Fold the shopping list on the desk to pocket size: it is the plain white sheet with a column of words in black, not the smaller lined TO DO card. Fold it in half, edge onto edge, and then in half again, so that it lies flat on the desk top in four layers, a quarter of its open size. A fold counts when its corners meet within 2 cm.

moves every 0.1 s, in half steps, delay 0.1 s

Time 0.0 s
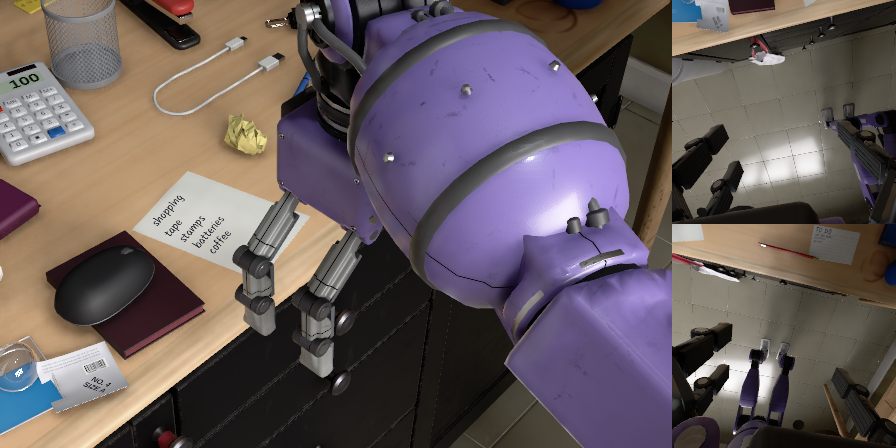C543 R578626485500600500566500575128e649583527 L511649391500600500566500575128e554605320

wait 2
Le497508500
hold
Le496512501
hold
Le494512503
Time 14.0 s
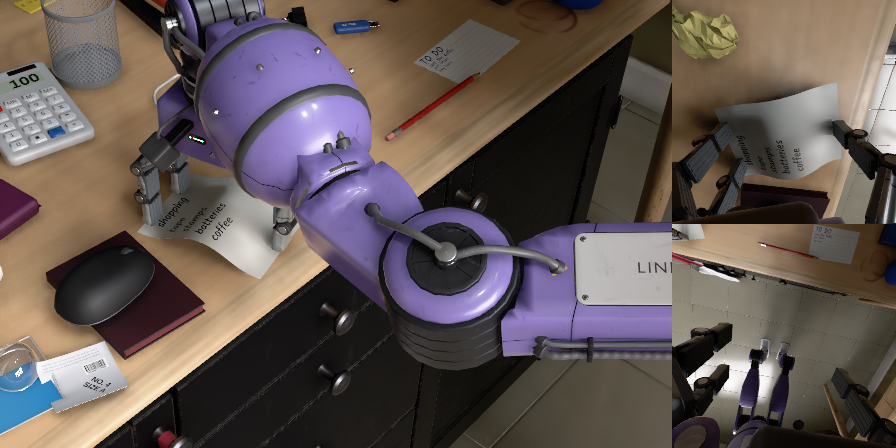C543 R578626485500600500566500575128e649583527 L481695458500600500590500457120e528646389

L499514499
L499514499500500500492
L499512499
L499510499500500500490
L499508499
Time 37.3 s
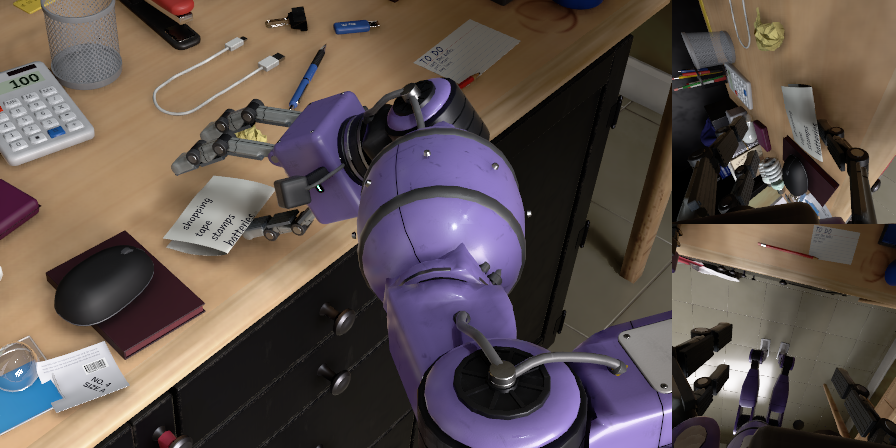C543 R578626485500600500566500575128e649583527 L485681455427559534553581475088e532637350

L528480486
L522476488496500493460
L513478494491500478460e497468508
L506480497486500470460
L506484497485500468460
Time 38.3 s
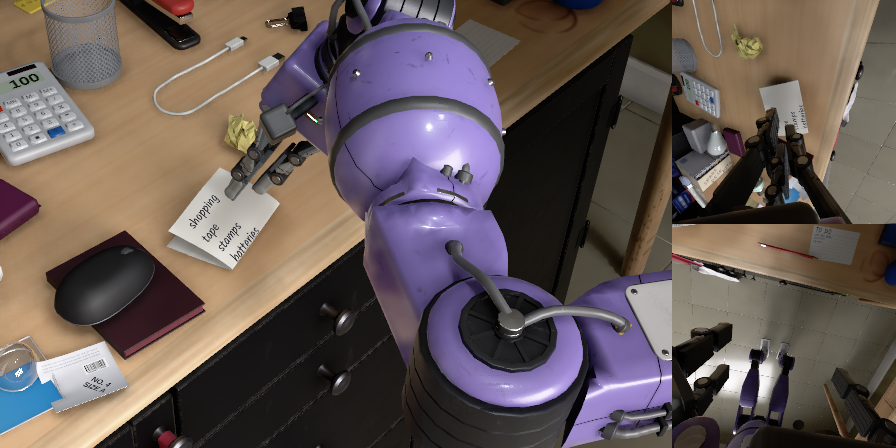C543 R578626485500600500566500575128e649583527 L492673452457588520580547463000e530629356

L506494497486500470500
L506496497486500470500
L506498497485500468500
L507498496485500468500
L507500496484500471500
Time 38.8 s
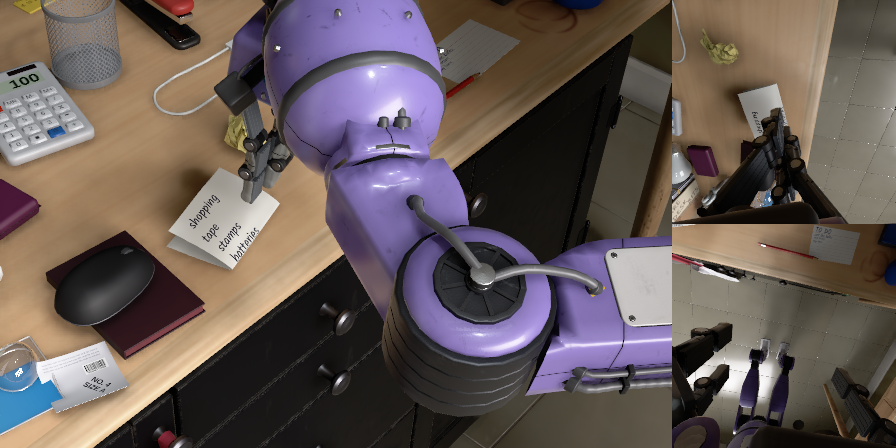C543 R578626485500600500566500575128e649583527 L494671451490599506590512457000e527630370

L506500497488498478500
L503500500493498490500
hold
hold
hold
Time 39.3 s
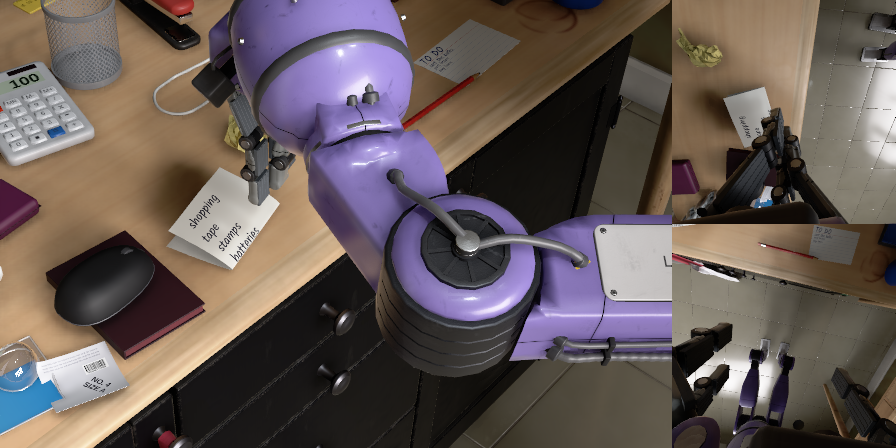C543 R578626485500600500566500575128e649583527 L495671451500600500591500458000e527631376

hold
hold
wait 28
L488530505
L478558512500498500500e501518510
L474572513e501522513
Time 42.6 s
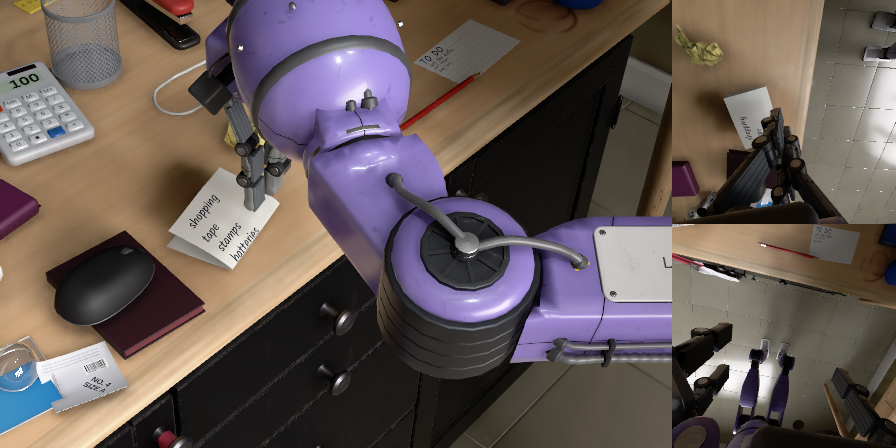C543 R578626485500600500566500575128e649583527 L493676451500600500591500458000e527632376

L475568511
L484558506
L493544504
L499530501
L500520500
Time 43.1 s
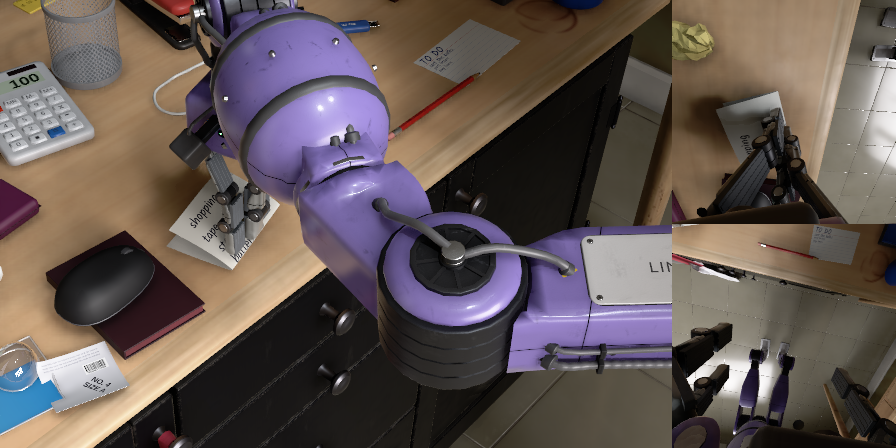C543 R578626485500600500566500575128e649583527 L488692454500600500591500459000e527638379

L500510500
L500506500500498500500
L499486501500492500500
L493462504500484500540
L471448513500472500540
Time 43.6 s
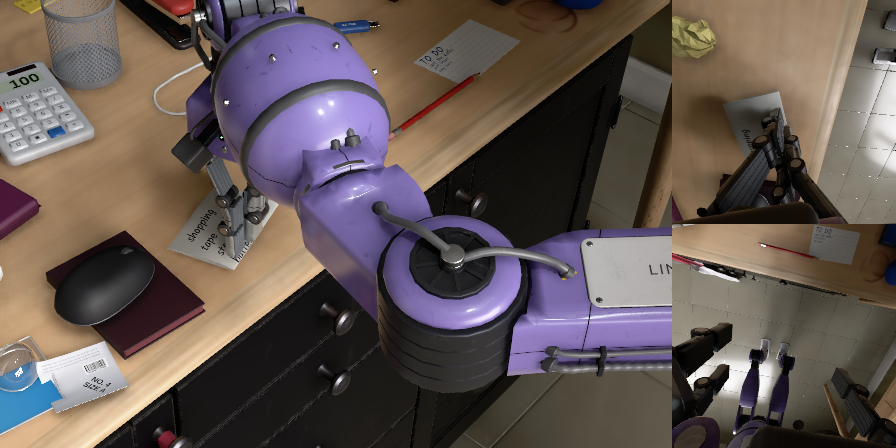C543 R578626485500600500566500575128e649583527 L488689454500600500594500465000e527637380

L452452522500462500540
L465474518500442500540
L488494505500422500540
L499500499500412500540e500498500
L500498500500412500540
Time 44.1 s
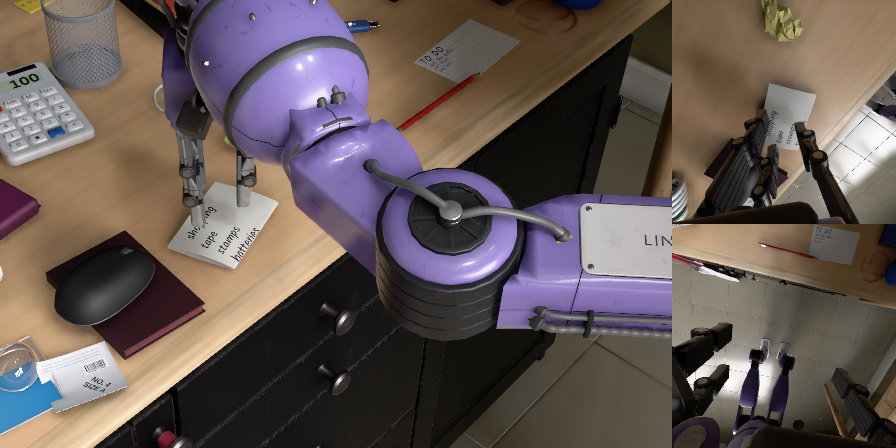C543 R578626485500600500566500575128e649583527 L481682457500600500599500516041e527635388

L500498500500412500540
L500502500500412500532
L500502500500412500500
L500500500500420500500
L500500500500450500500
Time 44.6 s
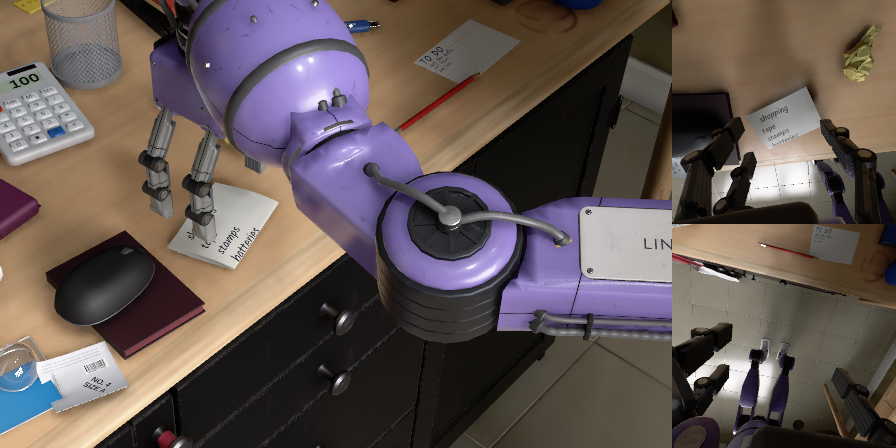C543 R578626485500600500566500575128e649583527 L481682457500600500547500588096e527637388

hold
hold
hold
L501512501500498500476
L503524503
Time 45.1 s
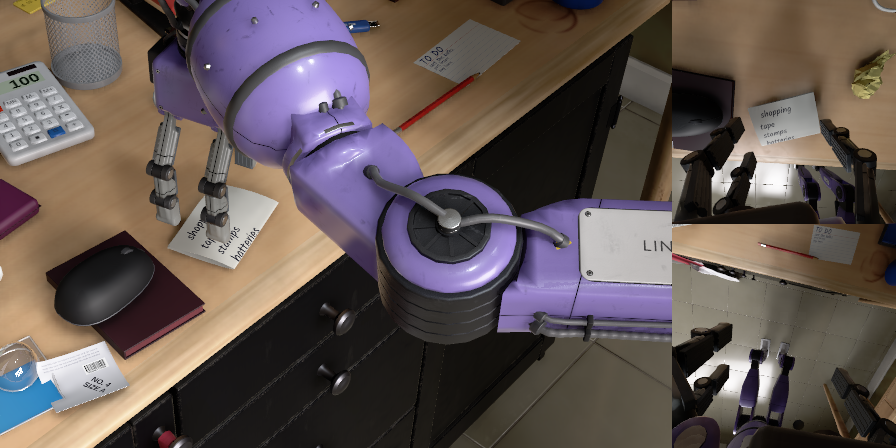C543 R578626485500600500566500575128e649583527 L481682457500600500540500591096e527637388

L503530503500496500500
L503528503500496500500e500506497
L503526503
L501522501
L500520500
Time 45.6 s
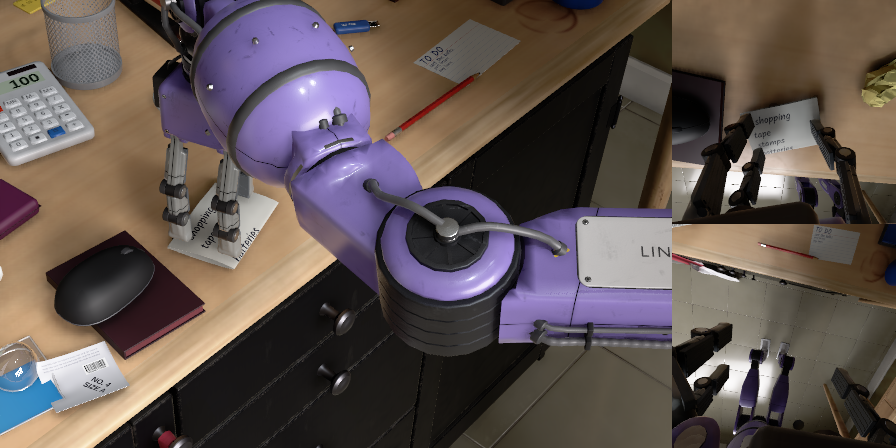C543 R578626485500600500566500575128e649583527 L482691458500600500538500593072e527640388

L500512500
L500506500
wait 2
L500506500500500500495
hold
L500504500500500500494
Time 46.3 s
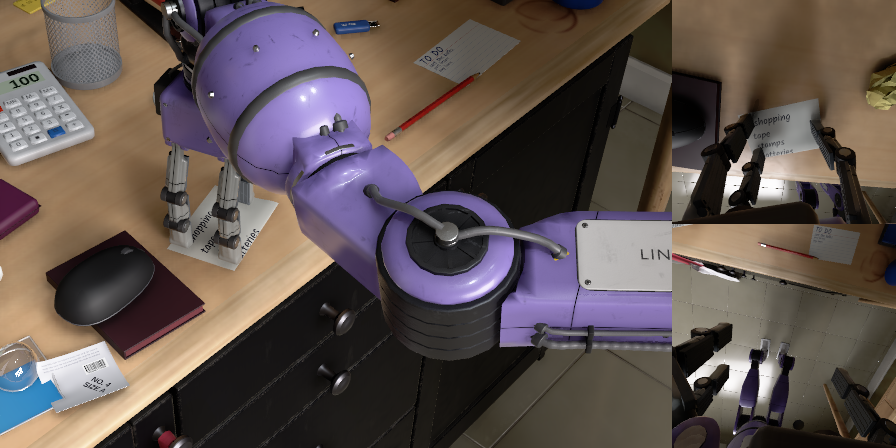C543 R578626485500600500566500575128e649583527 L482692458500600500538500593072e527641388

hold
hold
hold
L500506500500500500497
hold
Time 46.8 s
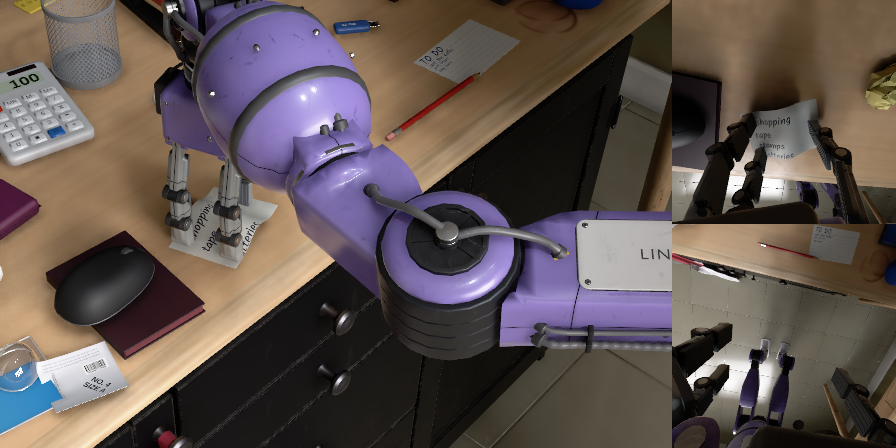C543 R578626485500600500566500575128e649583527 L482691458500600500538500593067e527641388

L500504500500500500495
L499502499
L499498499500500500494
L500496500
L500494500500500500493
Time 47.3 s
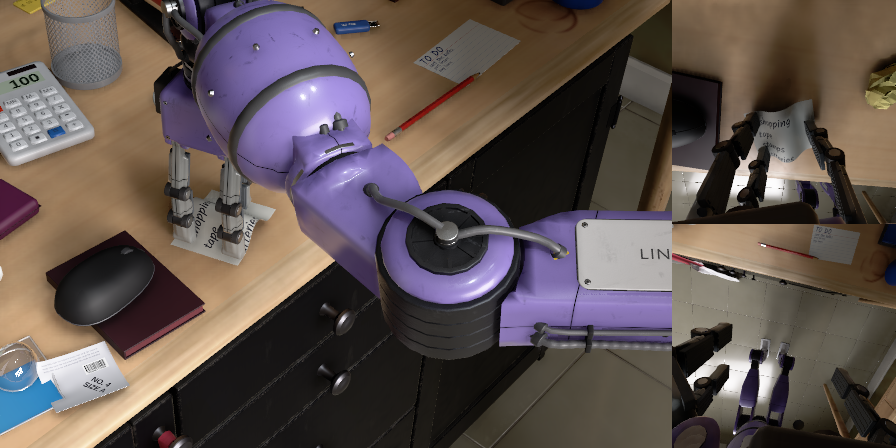C543 R578626485500600500566500575128e649583527 L482691458500600500538500593053e527640388

L500492500
L500490500500500500490
L500490500500500500490
L500492500500500500490
L500494500500500500490
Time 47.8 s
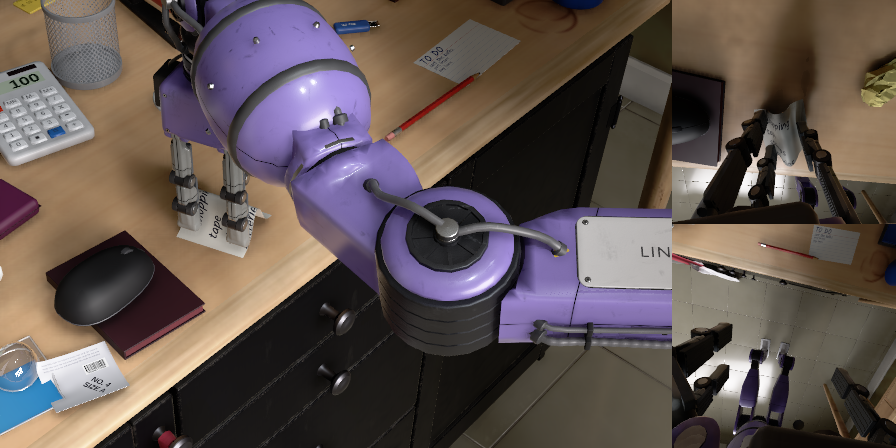C543 R578626485500600500566500575128e649583527 L482689458500600500538500593035e527639388

L500494500500500500490
L500492500500500500490
L500492500500500500490
L500492500
L500490500500508500497
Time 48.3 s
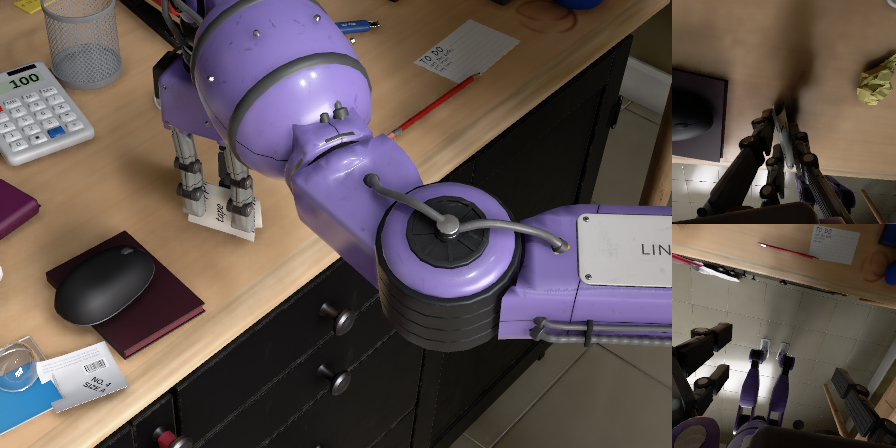C543 R578626485500600500566500575128e649583527 L482686458500600500538500593010e527638388

L500492500500544500500
L500496500500584500500
L500500500500602500500
L500500500500606500500e499490499
L500500500500606500500
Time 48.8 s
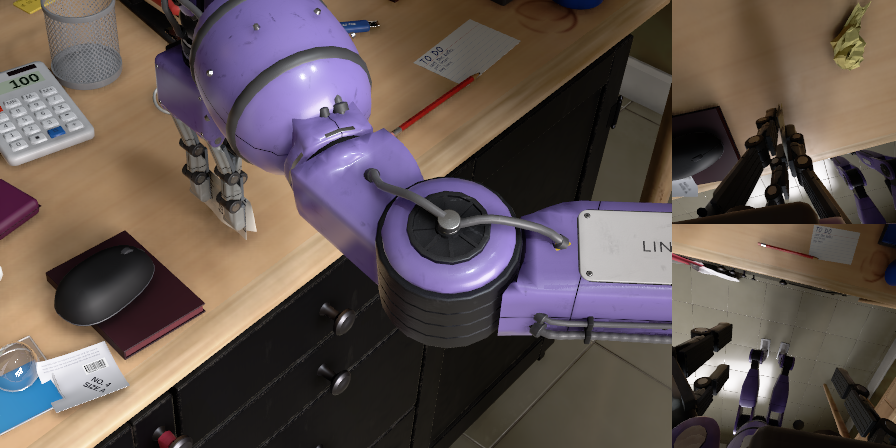C543 R578626485500600500566500575128e649583527 L482685458500600500586500552005e527637388

L499498499500598503500
L499500499498562515500
L500498500500522530500
L503496500500502535500
L501498499501498537500
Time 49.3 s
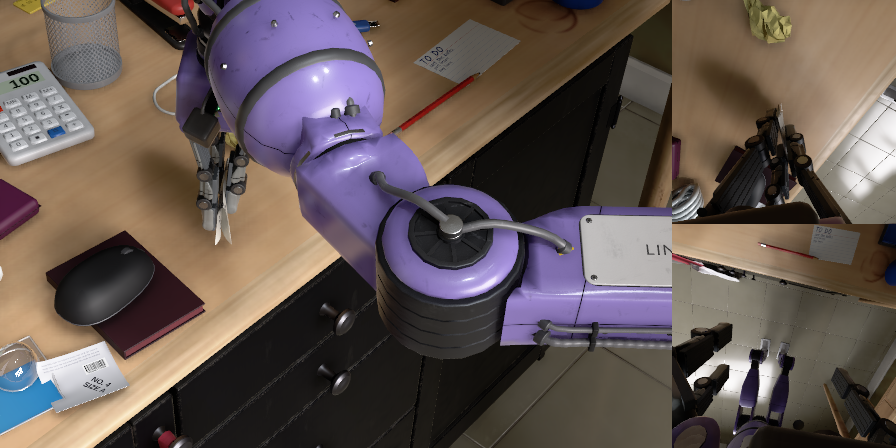C543 R578626485500600500566500575128e649583527 L482685458488599501599512496005e527636383

L500502500502500536500
L501504499501500534500e502496469
L503504500502500536500
L501506501502500536500
L500510500501500534500
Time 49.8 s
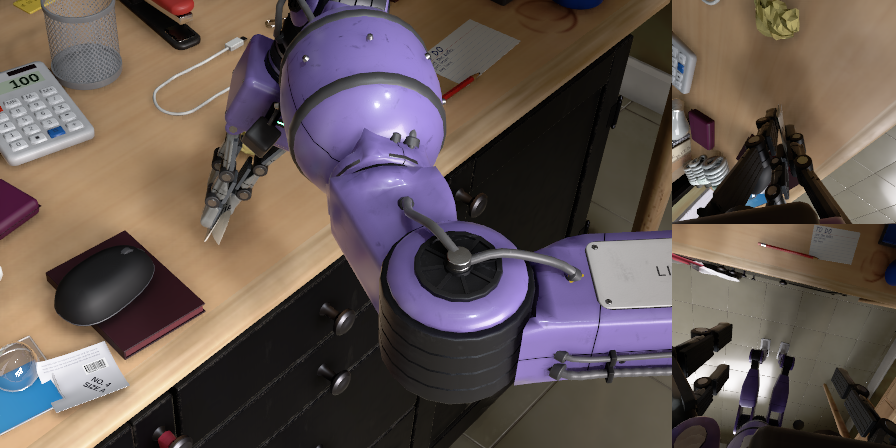C543 R578626485500600500566500575128e649583528 L482685458455589502589545496005e527636374

L500510500501500534500
L501512499501500537500
L503514500501500537500
L503516500502500536500
L501518501501500534500
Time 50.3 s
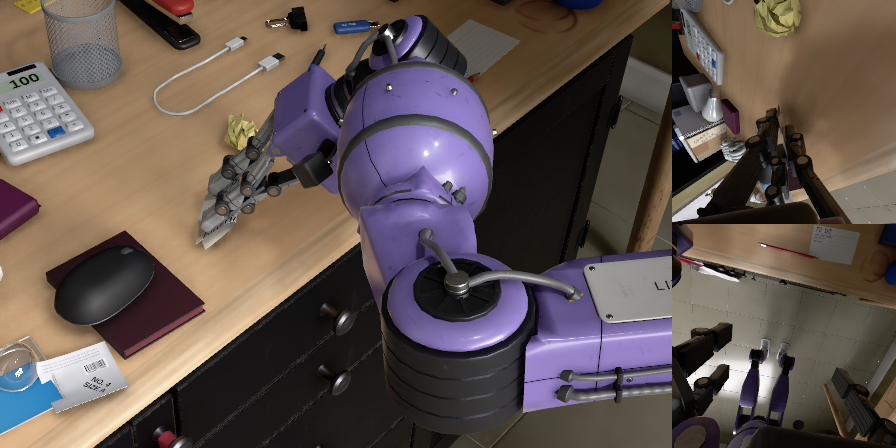C543 R578626485500600500566500575128e649583527 L482688458425566503566575497005e528642372

L501510501500500521500
hold
L500500500
hold
hold
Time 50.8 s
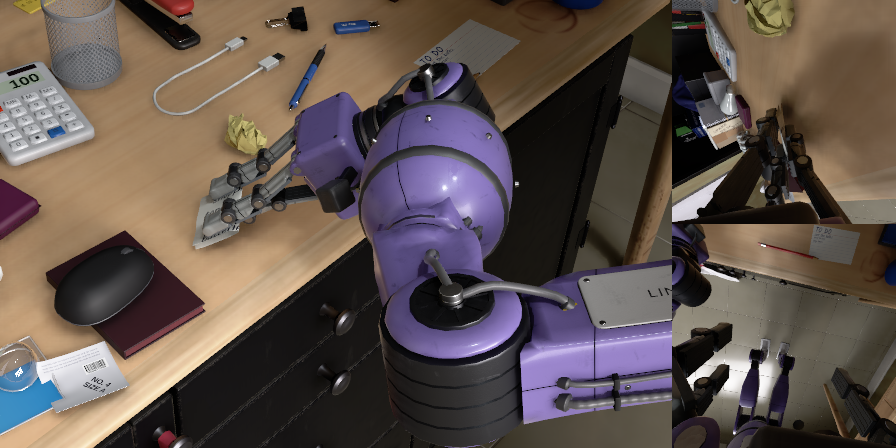C543 R578626485500600500566500575128e649583527 L483690458417556503556583498005e528644372

hold
L504498499500500500521
L507494499500500500540
L504488499
L500482500500500500540
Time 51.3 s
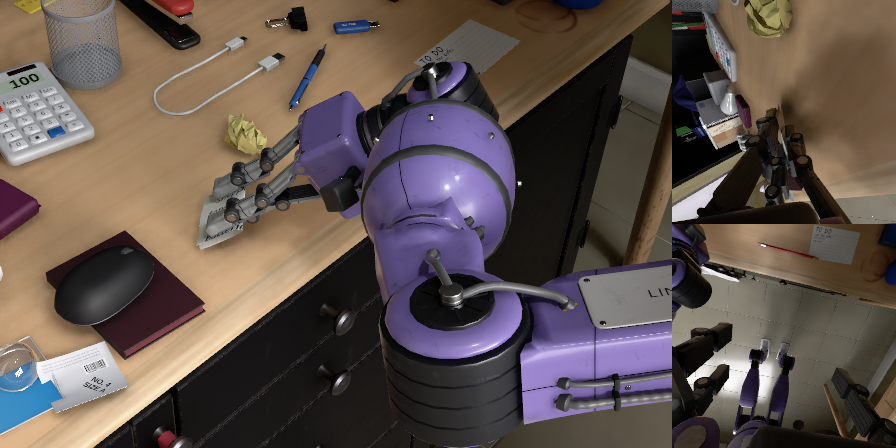C543 R578626485500600500566500575128e649583527 L484690458417556504556583498005e528644372

L499482501500500500540
L497482500500500500540
L497482500500500500531
L499482499
L506486500e499488501
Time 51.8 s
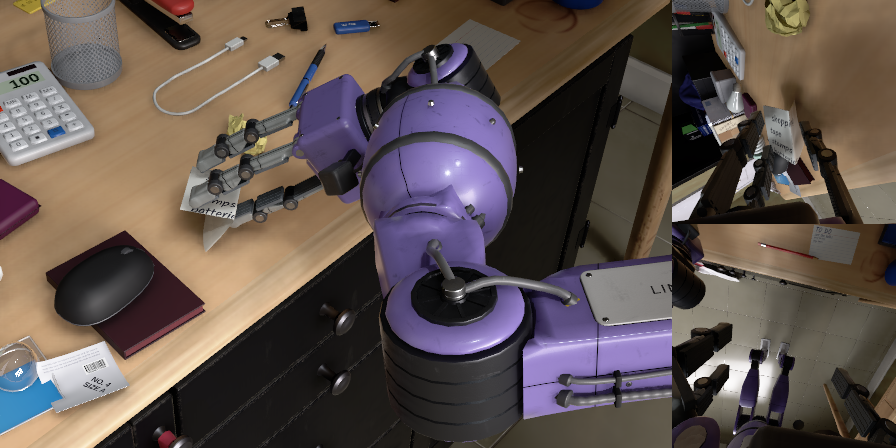C543 R578626485500600500566500575128e649583527 L483684458417556504556583498056e528642372

L514492501
L523494501
L528492499
L533482497
L531474499500498497476
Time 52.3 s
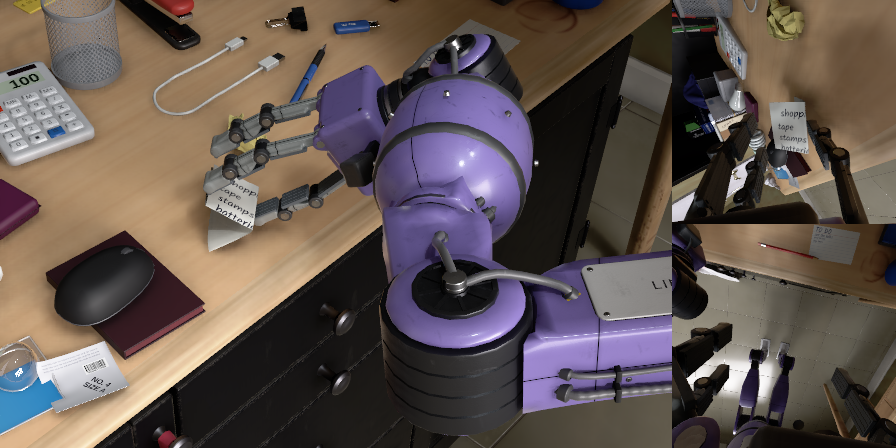C543 R578626485500600500566500575128e649583527 L490681457417556504556583498064e528640372

L517480501499498484500
L500490500497500470500
L492490500498500464500
L493492501499500463500
L494494500499500463500
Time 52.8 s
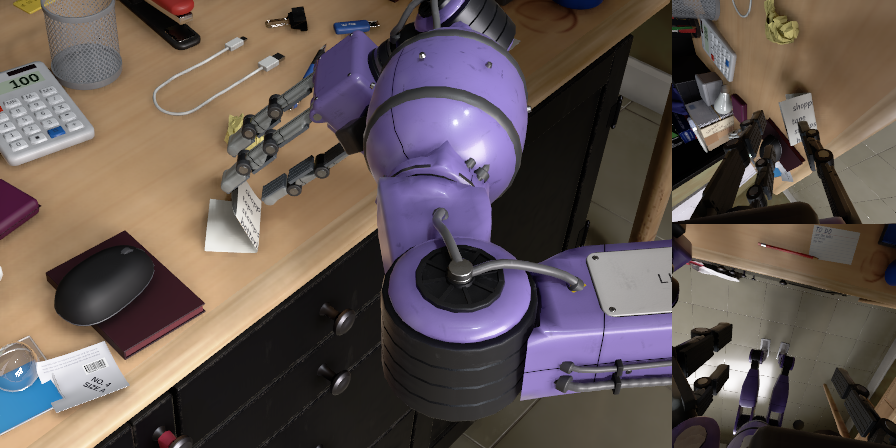C543 R578626485500600500566500575128e649583527 L491677457431573502572569497040e527637372

L494494500499500463500
L494494500499500463500
L494496500499500463500e498486513
L493498501499500466500
L493498501499500466500
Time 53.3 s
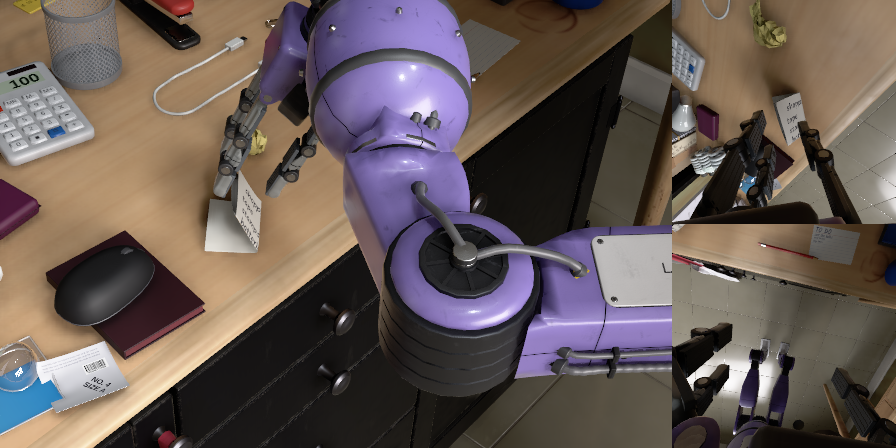C543 R578626485500600500566500575128e649583527 L489676457464593501593536497040e527633375

L494498500499500463500
L494500500499500463500
L494502500499500466500
L496502501499500469500
L497502500500500482500
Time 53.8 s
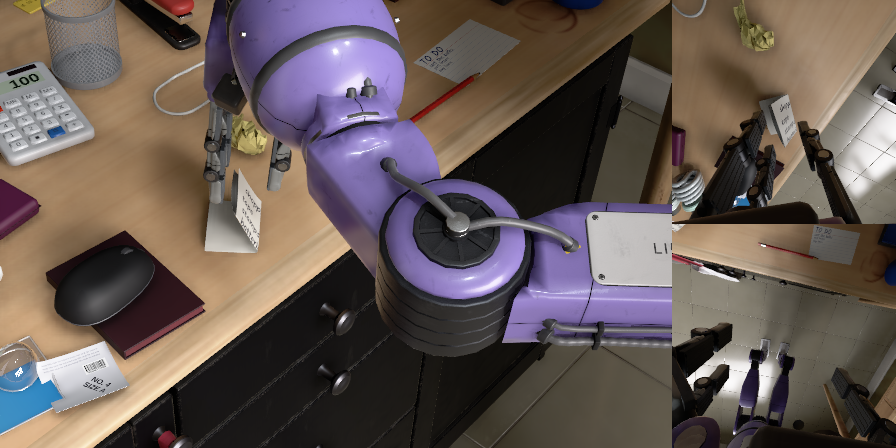C543 R578626485500600500566500575128e649583527 L488676458494600500600506496040e526633382

L499500501500500494500
hold
hold
L521510497499496501507
L538518495500492500500
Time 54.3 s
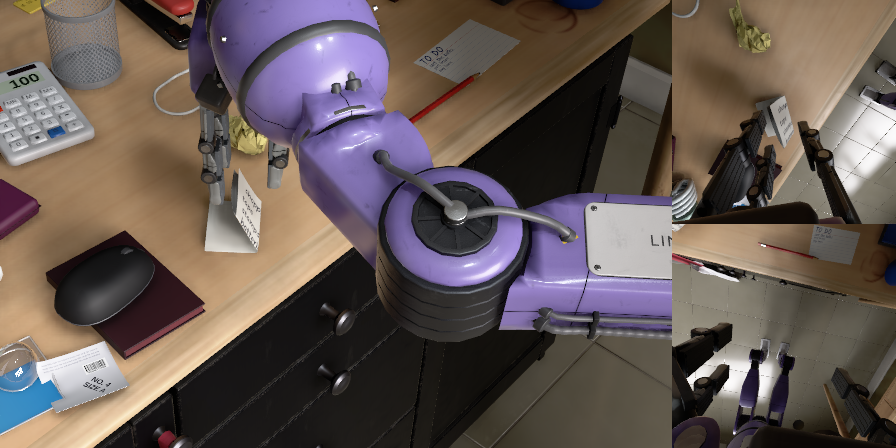C543 R578626485500600500566500575128e649583527 L488676458500600500600500497040e526633385

L523518498
L494514500500498500500
L483514502
L483516499
L485518498
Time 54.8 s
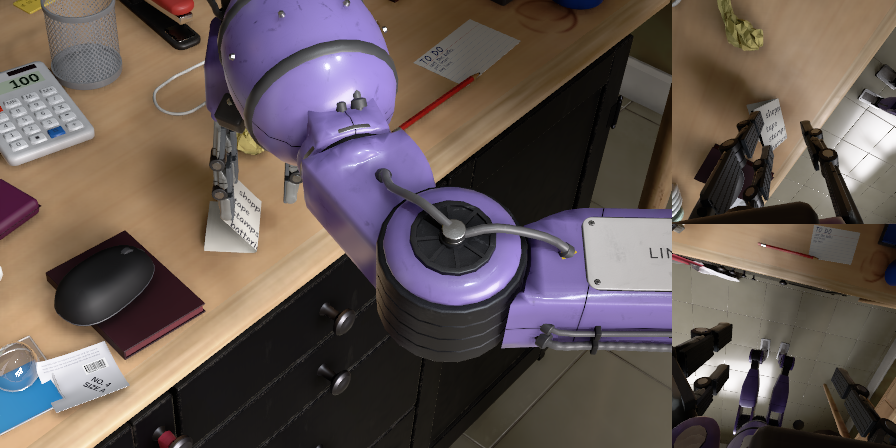C543 R578626485500600500566500575128e649583527 L490681457500600500600500500047e527635383

L486520499
L486524502
L487526501
L492526500
L494524500
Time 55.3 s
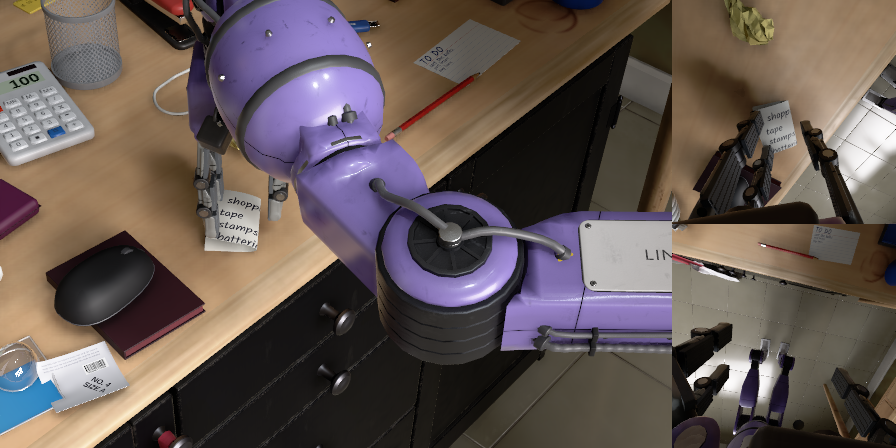C543 R578626485500600500566500575128e649583528 L486688457500600500600500500047e527638384

L497524500
L500522500500500500495
L503512500
L506508500500500500489
L507508499
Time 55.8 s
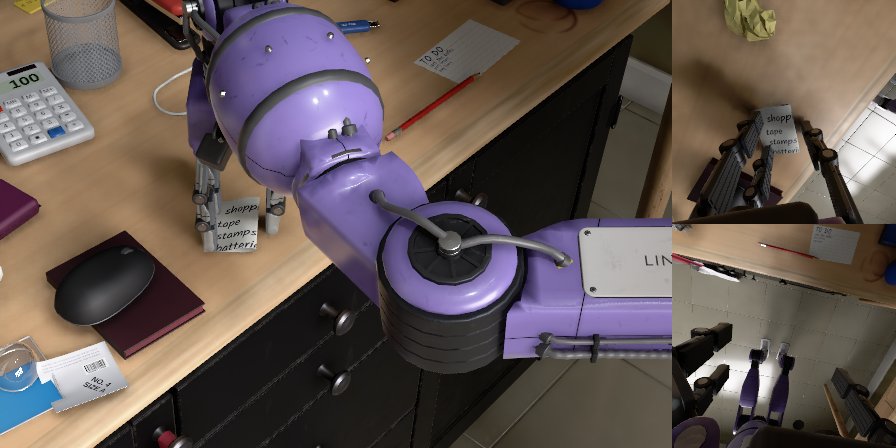C543 R578626485500600500566500575128e649583527 L486691457499600500600501500038e527640384

L508508500499500499493
L508508500
L507508499500500497490
L507508499500500497490
L507508499499500499508
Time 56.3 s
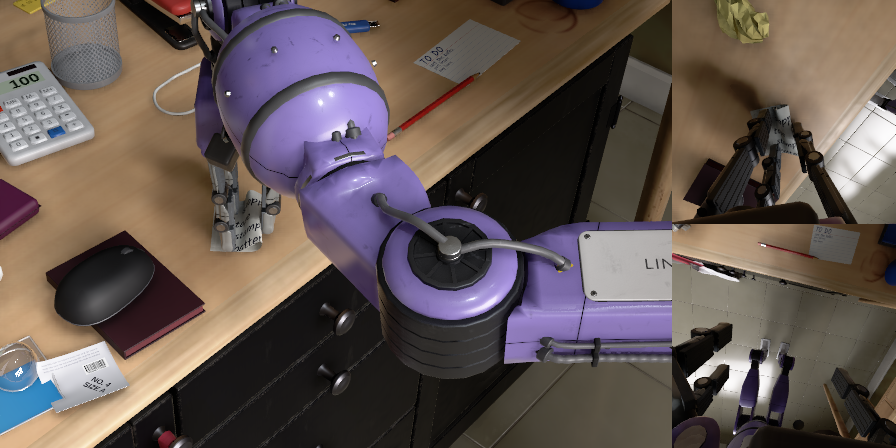C543 R578626485500600500566500575128e649583528 L488691457499600500600501500022e527640383

L506500500
L503488497500500497516e499488499
L501472499e499480496
L501460499500500500463
L506464500
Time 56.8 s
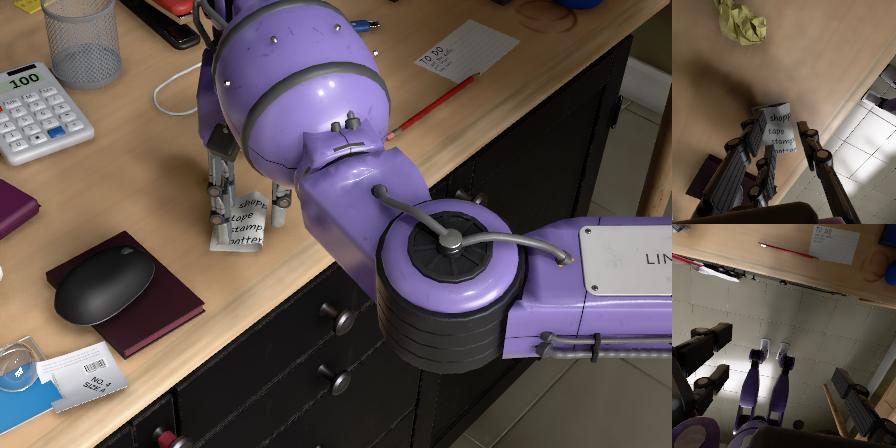C543 R578626485500600500566500575128e649583528 L489686457500600500600500500038e527637383

L510470502
L520480501
L530486500
L540494499
L543498499
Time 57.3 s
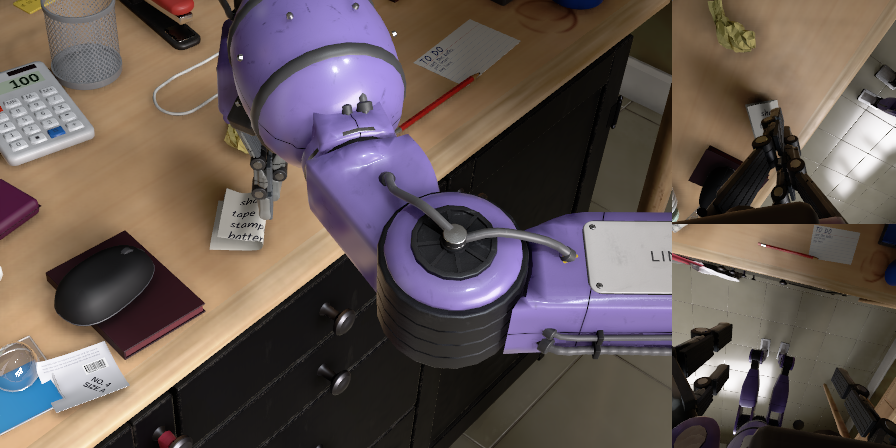C543 R578626485500600500566500575128e649583527 L494681457500600500600500500000e527635381

L528500499
L510500499
hold
hold
hold
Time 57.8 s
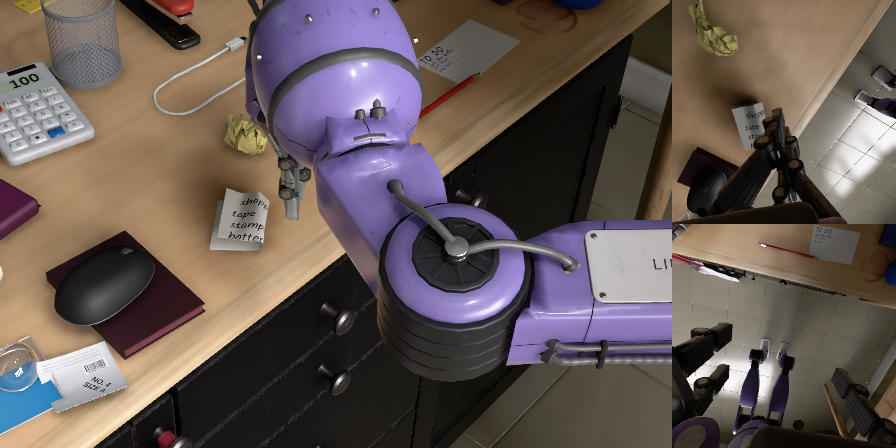C543 R578626485500600500566500575128e649583527 L499681457500600500600500500000e527636379

hold
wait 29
L476516500500504500500
L455530501500508500500
L460536501
L474534502
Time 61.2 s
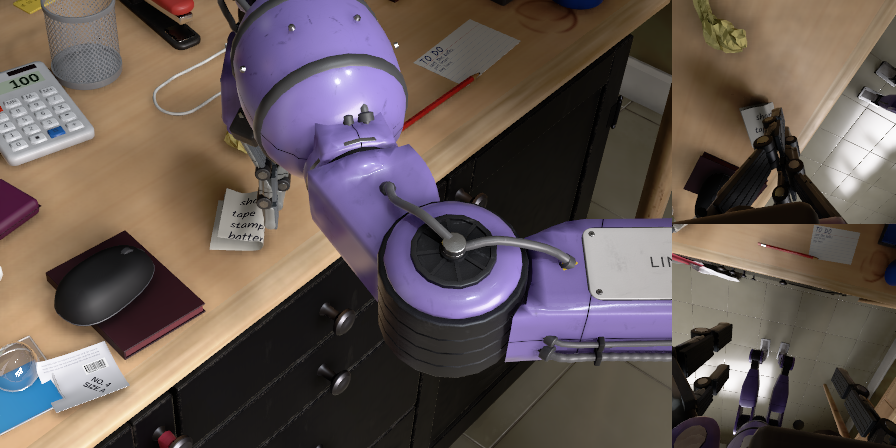C543 R578626485500600500566500575128e649583528 L492686457501600500600499496000e527638382

L484528501
L490524501
L494522500
L497518500
L500512500
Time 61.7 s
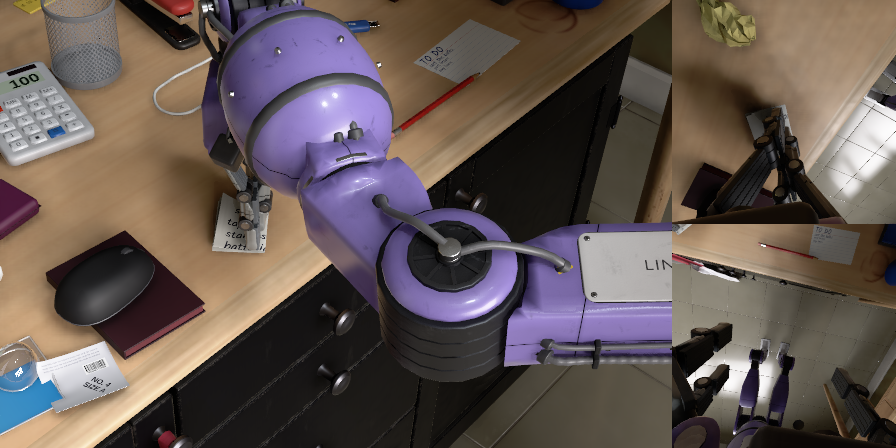C543 R578626485500600500566500575128e649583527 L490692457500600500600500496000e527640382

L500510500
L500510500
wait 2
L501494499
L503476500500500500540
L503456500500500500540
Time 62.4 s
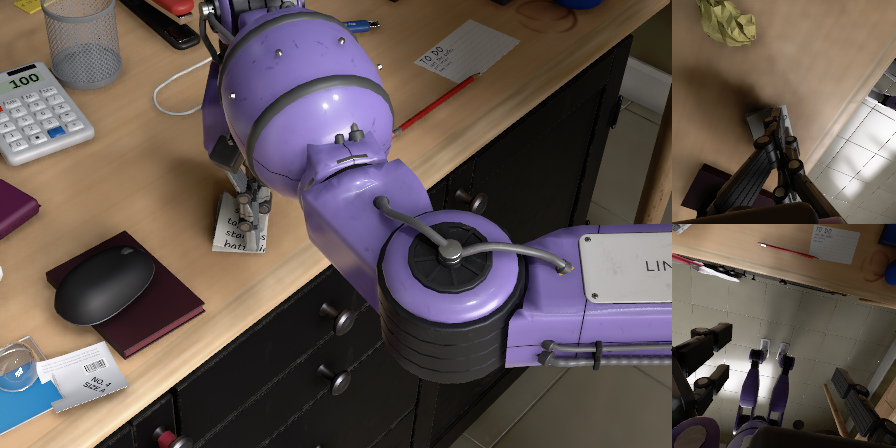C543 R578626485500600500566500575128e649583528 L490691457500600500600500496000e527639382

L503440500500500500540
L506440500500500500540
L508448500500500500540e499472499
L511454501500500500540
L514458498500500500540
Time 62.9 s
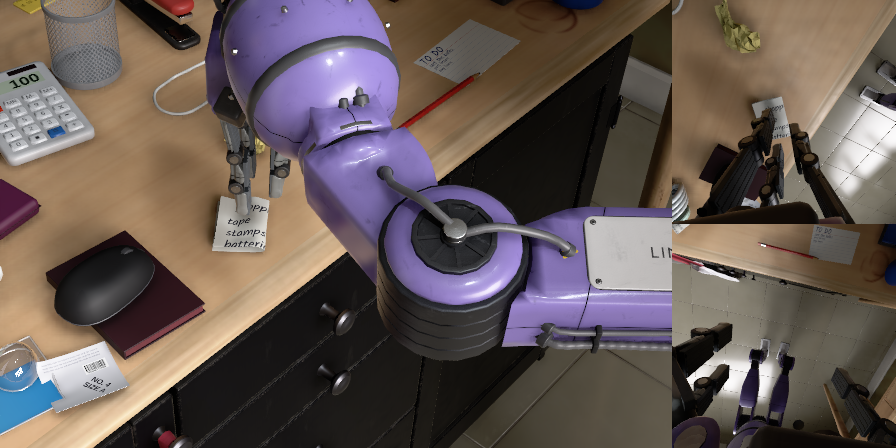C543 R578626485500600500566500575128e649583527 L492676457499600500600501496036e526632382

L520464498499500499540
L518470500499500499540e500480497
L511484501500500500540e500486494
L503496500500500500530e500494497
hold
